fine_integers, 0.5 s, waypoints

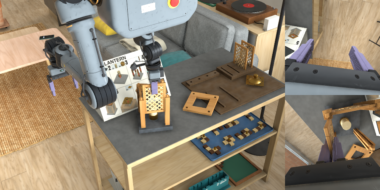R 135 -95 1058, -1 0 -100, 93 -37 -1, 10. L 274 280 1131, 0 0 -100, 0 100 0, 94. Base. Camera -991 533 1966, 72 -36 -59, -48 -87 -5
13483,-9538,105789,-25968,-17573,118,963,27439,27975,113103,0,-31414,0,9400,0,0,0

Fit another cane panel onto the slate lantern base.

13525,-9544,104568,-25976,-17558,99,635,27450,27969,113120,0,-31416,0,9400,5,-1,5
